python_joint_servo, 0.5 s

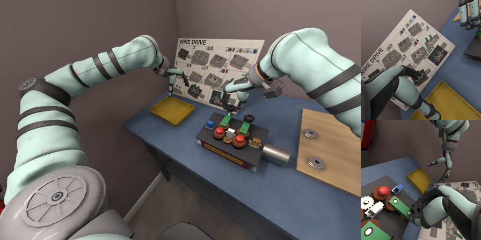R joints 96 19 -44 72 112 -95 12, 539 118 129, 0 0 -100, 10 99 0, 22, tips 13 20 104, 20 55 105, 5 55 105. L joints 83 96 -56 107 111 -72 44, 554 344 142, 0 0 -100, -97 22 0, 81, tips 13 10 103, 20 -89 104, 5 -90 105. Torso joints 159. Base. Camera 192 52 413, 54 47 -70, 55 -83 -13
right.servo_j([1.680, 0.339, -0.764, 1.256, 1.962, -1.657, 0.207])
right.gripper.move(0.022)
right.move_thumb(0.013, 0.020, 0.104)
right.move_index(0.020, 0.055, 0.105)
right.move_middle(0.005, 0.055, 0.105)
left.servo_j([1.446, 1.674, -0.970, 1.865, 1.936, -1.262, 0.763])
left.gripper.move(0.081)
left.move_thumb(0.013, 0.010, 0.103)
left.move_index(0.020, -0.089, 0.104)
left.move_middle(0.005, -0.090, 0.105)
torso.move(0.159)
base.move(0.000, 0.000, 0.000)

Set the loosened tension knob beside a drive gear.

right.servo_j([1.696, 0.340, -0.770, 1.285, 1.975, -1.665, 0.244])
right.gripper.move(0.008)
right.move_thumb(0.013, 0.039, 0.098)
right.move_index(0.019, 0.045, 0.102)
right.move_middle(0.005, 0.046, 0.101)
left.servo_j([1.446, 1.675, -0.970, 1.866, 1.936, -1.261, 0.762])
